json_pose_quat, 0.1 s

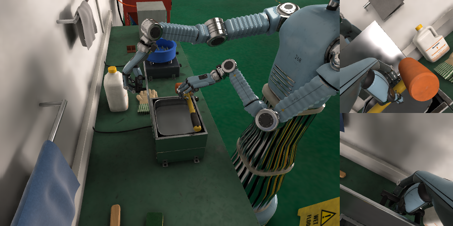R 706 -61 369, -39 23 -89, 91 0 -40, 0, tips 16 82 124, 24 90 126, 7 90 126, -11 90 121, -27 92 106. L 468 -140 245, 15 0 -99, -99 6 -15, 10, tips 16 -74 126, 25 -100 127, 6 -101 127, -12 -104 122, -27 -98 106. Camera 681 676 887, -11 -73 -67, -99 15 0
{"right": {"position": [0.706, -0.061, 0.369], "rotation": [0.226, -0.704, -0.670, 0.065], "gripper": 0.000, "thumb": [0.016, 0.082, 0.124], "index": [0.024, 0.090, 0.126], "middle": [0.007, 0.090, 0.126], "ring": [-0.011, 0.090, 0.121], "little": [-0.027, 0.092, 0.106]}, "left": {"position": [0.468, -0.140, 0.245], "rotation": [0.055, -0.682, 0.727, -0.051], "gripper": 0.010, "thumb": [0.016, -0.074, 0.126], "index": [0.025, -0.100, 0.127], "middle": [0.006, -0.101, 0.127], "ring": [-0.012, -0.104, 0.122], "little": [-0.027, -0.098, 0.106]}}

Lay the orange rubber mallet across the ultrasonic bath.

{"right": {"position": [0.706, -0.060, 0.369], "thumb": [0.017, 0.088, 0.120], "index": [0.023, 0.085, 0.124], "middle": [0.006, 0.088, 0.125], "ring": [-0.011, 0.090, 0.122]}, "left": {"position": [0.469, -0.150, 0.239], "rotation": [0.050, -0.679, 0.730, -0.051], "gripper": 0.000, "thumb": [0.017, -0.089, 0.119], "index": [0.023, -0.086, 0.122], "middle": [0.006, -0.093, 0.124], "ring": [-0.011, -0.100, 0.121], "little": [-0.027, -0.099, 0.106]}}
